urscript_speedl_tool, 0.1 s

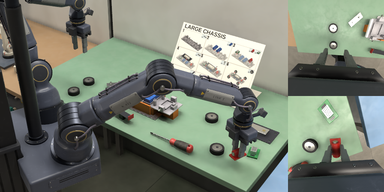R 331 1033 1220, -1 100 0, 53 0 -85, 23. L -298 883 1770, 0 100 0, 79 0 -62, 48. Base. Camera 1101, -1 54 84, 100 1 0

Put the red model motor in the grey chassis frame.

speedl(in_tool([-0.007, -0.141, -0.013, 0.01, -0.01, -0.13]), a=5) # right
rq_move(255) # right
speedl(in_tool([-0.001, 0.005, -0.001, 0.00, 0.00, 0.00]), a=5) # left
rq_move(143) # left
set_base([0.000, 0.000, 0.00])
